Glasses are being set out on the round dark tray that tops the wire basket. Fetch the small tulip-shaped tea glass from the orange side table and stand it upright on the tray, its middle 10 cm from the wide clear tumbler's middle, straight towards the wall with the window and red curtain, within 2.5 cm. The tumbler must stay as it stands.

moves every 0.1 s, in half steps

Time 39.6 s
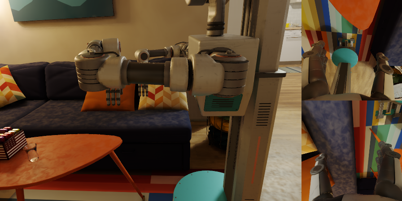C520 R484602571500600500492500400126t500425645i523574647m500574647r477574647e559544606 L455578476500600500508500600126t500576645i523426647m500426647r477426647e457529393

hold
B501500503
B502500511
B504500523
B507500535
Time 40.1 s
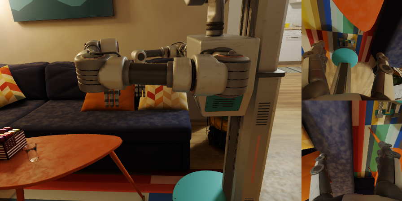C520 R477602567500600500497500400126t500425645i523574647m500574647r477574647e553544606 L453578470500600500504500600126t500576645i523426647m500426647r477426647e458529390

B509500545
B510499553
B512498561
B514498568
B515498573
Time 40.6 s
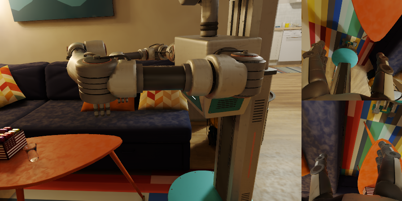C520 R446602543500600500519500402126t500425645i523574647m500574647r477574647e514544599 L444578444500600500481500598126t500576645i523426647m500426647r477426647e466529367

B515497576
B515495578
B514494578
B514494575
B513493572
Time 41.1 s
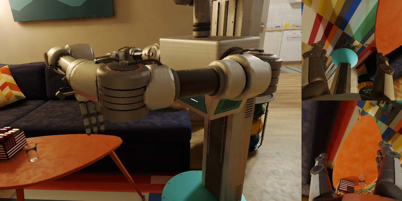C520 R414602505500600500547500412126t500425645i523574647m500574647r477574647e463544578 L441578409500600500453500589126t500576645i523426647m500426647r477426647e485529343

B511493567
B510494560
B508494551
B506494542
B505496532
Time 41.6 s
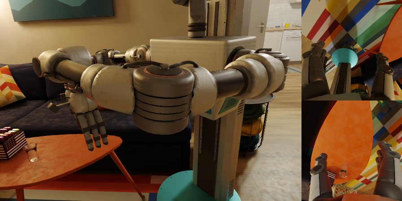C520 R400602477500600500563500423126t500425645i523574647m500574647r477574647e432544555 L446578388500600500437500577126t500576645i523426647m500426647r477426647e503529330

B503498521
B501499509
hold
hold
hold
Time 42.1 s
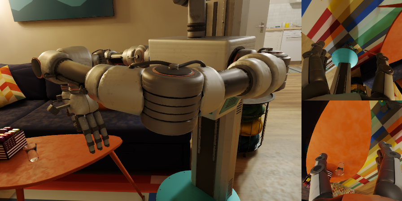C520 R399602473500600500565500424126t500425645i523574647m500574647r477574647e427544551 L447578385500600500435500576126t500576645i523426647m500426647r477426647e507529329

hold
hold
hold
R485502496t500504500i500496500m500496500r500496500 L503500497501508496500
R469504492t500510500i500490500m500490500r500490500 L506500491503516490500
R456506486t500511500i500489500m500489500r500489500 L507502487504520485500
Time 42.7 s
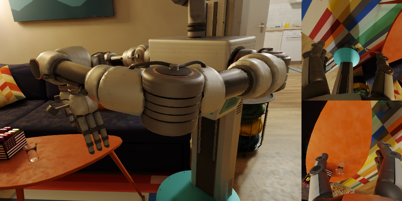C520 R396603472500600500565500424121t500429646i523568647m500568647r477568647e426549549 L447578384503600501439501580126t500576645i523426647m500426647r477426647e507530329

R448506484t500510499i500490499m500490499r500490499 L508502484505524483500
R444506483t500507499i500496499m500496499r500496499 L510500484505528483500e499492502
R442506485t500501500i500501500m500501500r500501500 L510500484505528483500e499480504
R442508485499498502500t500505502i500495501m500495501r500495501 L510500484505528483500e498476506
R444508483t500498500i500498500m500498500r500498500 L510500484505528483500e496478509
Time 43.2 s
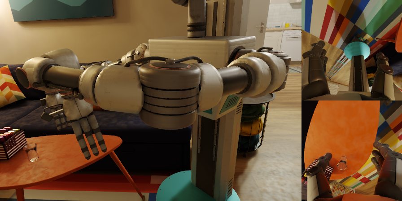C520 R381605468501600500566499425104t500438646i523560647m500560647r477560647e421561538 L451578380520598502462506592126t500576645i523426647m500426647r477426647e506527330

R444506483t500502500i500500499m500500499r500500499 L510500484505528481500e495476511
R442506485t500512501i500495501m500495501r500495501 L510500484505528481500e492478514
R442506485t500501499i500500499m500500499r500500499 L510500484505528483500e489478518
R442506485501498502500t500505500i500496500m500496500r500496500 L510500486505528483500e491476518
R442506485t500496499i500502500m500502500r500502500 L512500487505528483500e491478518
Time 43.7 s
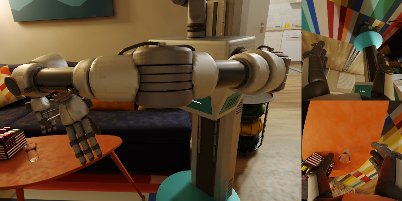C520 R367606464501600500566499425095t500444646i523556647m500556647r477556647e416566526 L453578376535594500486506599126t500576645i523426647m500426647r477426647e504521334

R444506483t500497499i500502500m500502500r500502500 L512502485505528483500e491480518
R444506483 L510502484505526483500e490480520
R444506485 L510500486503526482500e490484522
R452506487 L509500488502524486500e490484520
R463506490 L507500489503518488500e493482517
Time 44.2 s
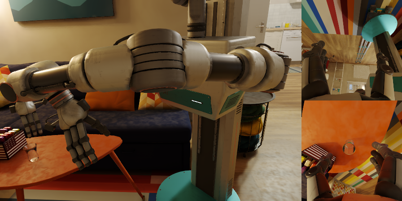C520 R350608459501600500567499426099t500441645i523558647m500558647r477558647e411566514 L457578372550586491515501599126t500576645i523426647m500426647r477426647e501516339

R479502494 Le497488510
L502500499501502498500
hold
R499500502500500500500
hold
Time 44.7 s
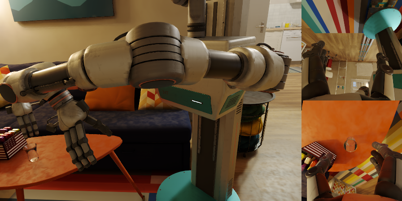C520 R348608459500600500567500426099t500441645i523558647m500558647r477558647e410566511 L458578371552585490519500598126t500576645i523426647m500426647r477426647e501514341

R500500500
R498502499t500504500i500497500m500497500r500497500
R492518498t500506500i500495500m500495500r500495500
R485538494i500495500m500495500r500495500
R487560494i500496500m500496500r500496500
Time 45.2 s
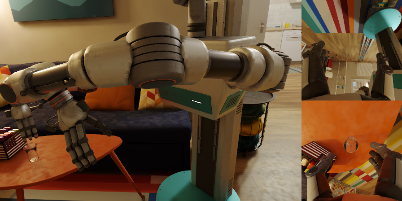C520 R345614458501600500567500426090t500445645i523553646m500553646r477553646e410567510 L458578371552585490519500598126t500576645i523426647m500426647r477426647e501514341

R492576498
R498582499t500499500i500499500m500499500r500499500
R500580500499498502500t500504500i500496500m500496500r500496500
R500566500t500501500i500499500m500499500r500499500
R500550500t500504500i500498500m500498500r500498500
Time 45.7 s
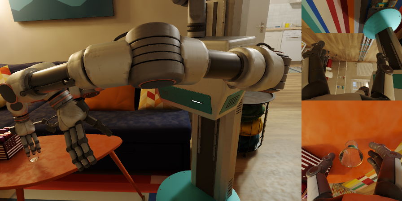C520 R345634458500600500567500426085t500447645i523550646m500550646r477550646e412573507 L458578371552585490519500598126t500576645i523426647m500426647r477426647e501514341

R500538500t500501500i500501500m500501500r500501500
R500526500t500499500
R500514500t500499500
hold
hold
hold
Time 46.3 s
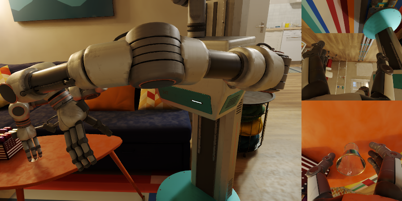C520 R345639458500600500567500426086t500447645i523551646m500551646r477551646e412576506 L458578371552585490519500598126t500576645i523426647m500426647r477426647e501514341

Rt500506500i500494500m500494500r500494500
Rt500512500i500488500m500488500r500488500
Rt500512500i500488500m500488500r500488500
Ri500488500m500488500r500488500
Rt500505500i500488500m500488500r500488500
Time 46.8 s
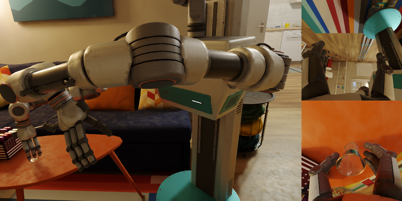C520 R345639458500600500567500426060t500459645i523536647m500536647r477536647e412576506 L458578371552585490519500598126t500576645i523426647m500426647r477426647e501514341

Rt500505500i500488500m500488500r500488500
Rt500509500i500488500m500488500r500488500
Rt500512500i500488500m500488500r500488500
Rt500512500i500488500m500488500r500488500
Rt500513500i500495500m500495500r500495500
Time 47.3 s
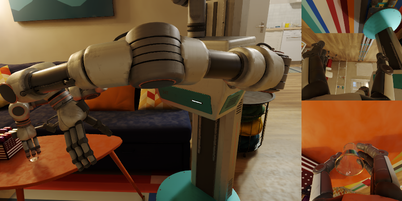C520 R345639458500600500567500426036t500469646i523519647m500522648r477519647e412576506 L458578371552585490519500598126t500576645i523426647m500426647r477426647e501514341

Rt500501499m500498499
Rt500506498i500499499m500494498r500499499
Rt500510496i500496498m500489496r500496498
Rt500516496i500494498m500488497r500494498
R500496500t500514496
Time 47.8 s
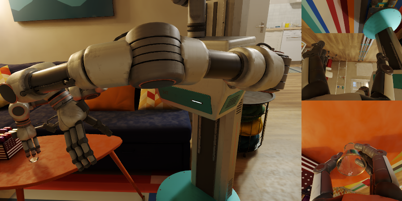C520 R345639458500600500567500426034t500472645i523514645m500524647r477515645e412576506 L458578371552585490519500598126t500576645i523426647m500426647r477426647e501514341

R500486500t500514496i500496499m500485496r500496499
R500470500m500483495r500495498
R499456502 L500500500
R499438502500498500500i500498500r500495499
R499422502501496498500
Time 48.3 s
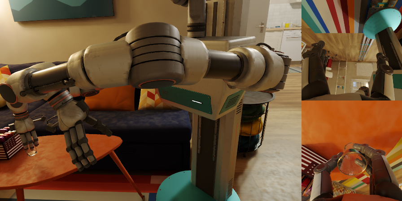C520 R345627458500600500568500427034t500473644i523511645m500524648r477514645e411572508 L458578371552585490519500598126t500576645i523426647m500426647r477426647e501514341

R499412504501494498500
R500408506500494500500
R498410516500494500500
R497416528500494500500e493472513
R495436548501494498500
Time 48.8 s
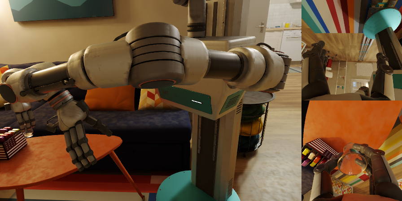C520 R344603463500600500572500431034t500473644i523511645m500524648r477514646e409563512 L458578371552585490518500598126t500576645i523426647m500426647r477426647e501514341

R494466571
R492490577500496500500
R493502566500496500500
R495506544
R499504518
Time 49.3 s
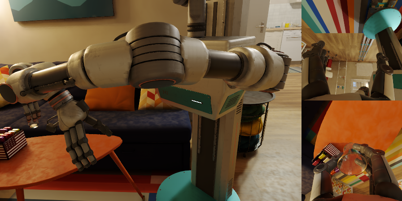C520 R343602479500600500574500433033t500473644i523511645m500524648r477514646e412559522 L458578371552585490518500598126t500576645i523426647m500426647r477426647e501514341

R501500504502498501500
hold
R500500500500500500500
B499501498
B496504493
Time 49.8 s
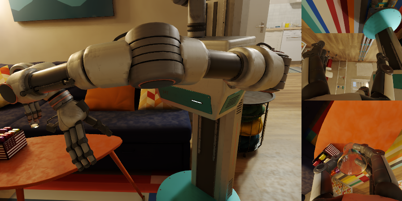C520 R343602480500600500574500433033t500473644i523511645m500524648r477514646e412559523 L458579371552585490519500598126t500576645i523426647m500426647r477426647e501514341

B492508485
B488512477
R502496501 B484515469
B480519462
B475523455
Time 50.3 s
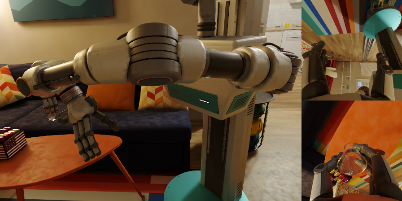C520 R360602502500600500566500425033t500473644i523511645m500524648r477514646e430559535 L461579381551585484530500595126t500576645i523426647m500426647r477426647e501514345

B469526448
B463528442
B458529437
B453530432
B448530428
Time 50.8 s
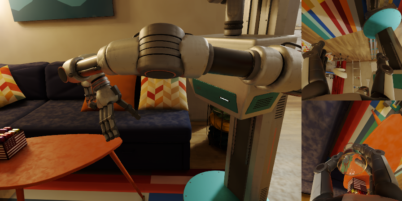C520 R405602546500600500547500412033t500473644i523511645m500524648r477514646e479559560 L476579405546585473551500586126t500576645i523426647m500426647r477426647e505514359

B443529425
Rt500513497i500498499m500482494r500495498 B438527422
B434524420
B432521418
B430517418
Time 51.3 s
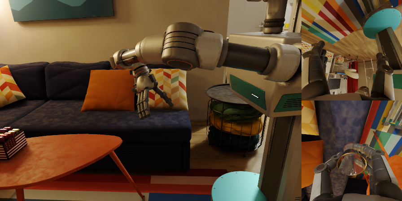C520 R482602593500600500518500402033t500472645i523511644m500523647r477514645e555559584 L507578437536585460575500566126t500576645i523426647m500426647r477426647e520514384

B430511419
B431507420
B433503422
B435499425
B439495428
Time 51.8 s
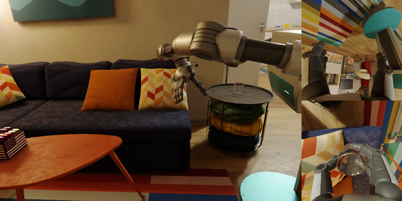C520 R570602626500600500489500401033t500472645i523511644m500523647r477514645e638559594 L548578470522585452591500542126t500576645i523426647m500426647r477426647e545514414

B444492432
B450491437
B456489443
B462488449
B468489455
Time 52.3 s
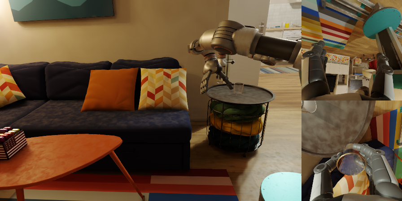C520 R639602640500600500467500406033t500472645i523511644m500523647r477514645e701559594 L583578493511585448598500520126t500576645i523426647m500426647r477426647e569514439

B474490461
B479491469
B485493477
B490495485
B495498493
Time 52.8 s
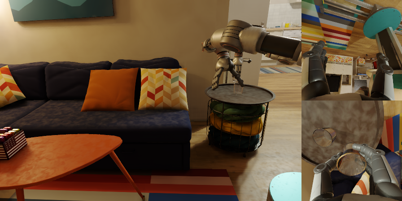C520 R668602643500600500458500409033t500472645i523511644m500523647r477514645e729559590 L598578502506585447599500511126t500576645i523426647m500426647r477426647e582514451

hold
hold
hold
hold
hold
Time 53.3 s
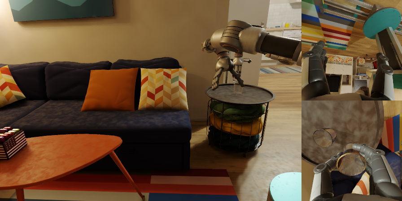C520 R668602643500600500458500409033t500472645i523511644m500523647r477514645e730559590 L598578502506585447599500511126t500576645i523426647m500426647r477426647e582514451

hold
hold
R525500507
R552500514
R574500526
R586502535
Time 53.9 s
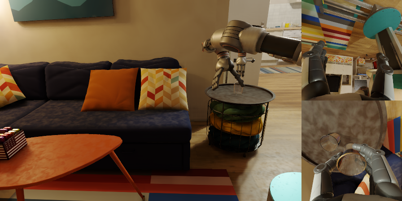C520 R678602646500600500458500409033t500472645i523511644m500523647r477514645e737557589 L598578501506585447599500511126t500576645i523426647m500426647r477426647e582514451

R588506544
R585510547
R582518551
R580528550
R567550545
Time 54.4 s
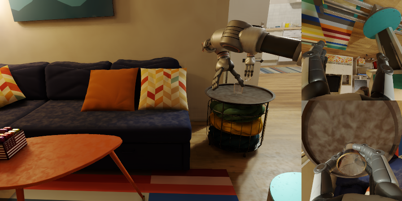C520 R701606659500600499458499409033t500472645i523510644m500523647r477514645e744553589 L598578501506585447599500511126t500576645i523426647m500426647r477426647e582514451

R552568539
R532584527
R517592515
R507584506
R501566502
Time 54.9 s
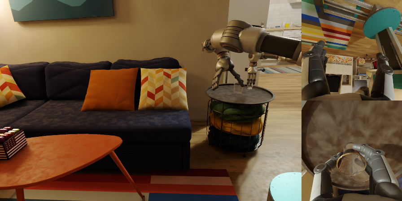C520 R709628665500600499458499409033t500472645i523510644m500523647r477514645e739560588 L598578502506585447599500511126t500576645i523426647m500426647r477426647e582514451

R498550499
R498536499
R500520500
hold
hold
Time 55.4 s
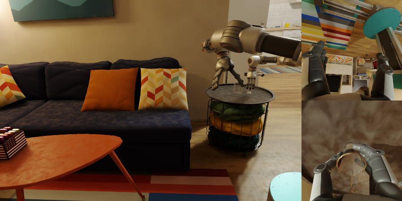C520 R709636665500600500458500409033t500472645i523510644m500523647r477514645e736563588 L598578501506585447599500511126t500576645i523426647m500426647r477426647e582514451

hold
hold
R500504500
R500510500
R498512499
R500510500
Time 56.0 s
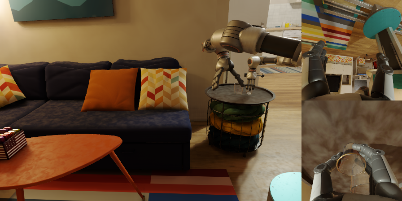C520 R709638665500600500458500409033t500472645i523510644m500523647r477514645e736564588 L598578501506585447599500511126t500576645i523426647m500426647r477426647e582514451

R500510500
R500516500t500513497i500501500r500495498
R500500500
hold
hold
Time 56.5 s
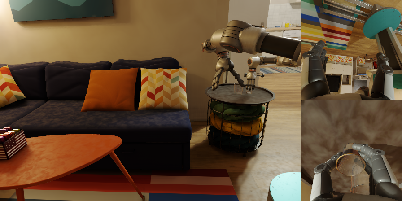C520 R709638665500600500458500409034t500471645i523511644m500523647r477513645e735563588 L598579502506585447599500511126t500576645i523426647m500426647r477426647e582514451

hold
hold
hold
R500500500t500508498m500491497r500498499
R500498500t500501500m500499500r500499500
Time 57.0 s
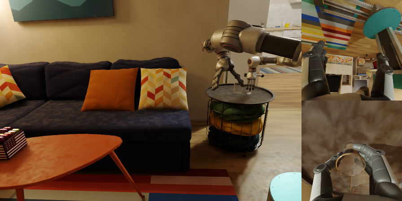C520 R709638665500600500458500409034t500471645i523511644m500523647r477514645e736563588 L598578501506585447599500511126t500576645i523426647m500426647r477426647e582514451

Rt500499500i500501500m500501500r500501500
R500496500t500498500i500502500m500501500r500501500
R500494500t500498500i500503500m500502500r500502500
R500494500t500498500i500503500m500502500r500503500
R500492500t500492499i500513501m500507499r500513500
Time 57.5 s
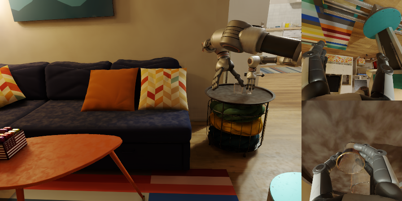C520 R709636665500600500458500409041t500468645i523514644m500526647r477517645e736563588 L598578501506585447599500511126t500576645i523426647m500426647r477426647e582514451

R500486500t500487499i500522502m500512499r500520501
R500470500t500484499i500525502m500516499r500523501
R500454500t500483500i500524501m500518500r500522501
R500430500t500486500i500518500m500515500r500517500
R499410496t500492500r500511500
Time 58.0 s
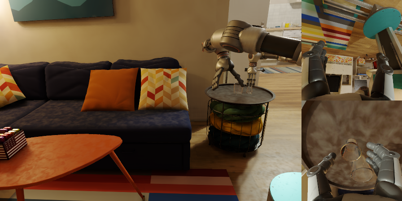C520 R709623665500600500458501409083t500448645i523547647m500549647r477547647e740559588 L598578502506585447599500511126t500576645i523426647m500426647r477426647e582514451

R500404484t500498500i500506500
R500414469
R500440454
R500468446
R500488461
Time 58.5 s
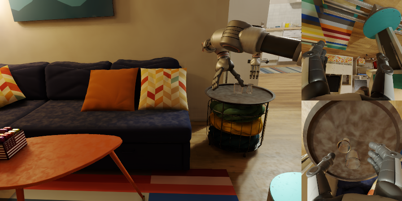C520 R709606655501600501458501409087t500447645i523551647m500551646r477551647e754548586 L598578501506585447599500511126t500576645i523426647m500426647r477426647e582514451

hold
R499502498
hold
hold
hold
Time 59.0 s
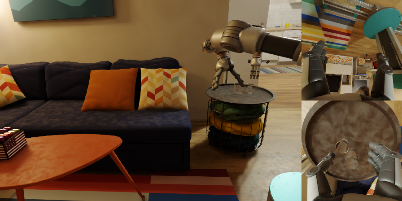C520 R709606654500600500458500409087t500447645i523551647m500551646r477551647e756547586 L598578501506585447599500511126t500576645i523426647m500426647r477426647e582514451

hold
hold
hold
hold
hold
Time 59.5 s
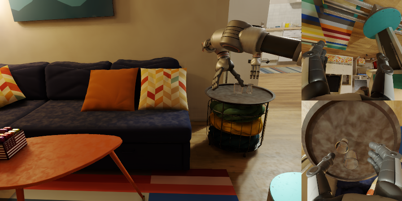C520 R709607654500600500458500409087t500447645i523551647m500551646r477551647e756547586 L598578501506585447599500511126t500576645i523426647m500426647r477426647e582514451

done
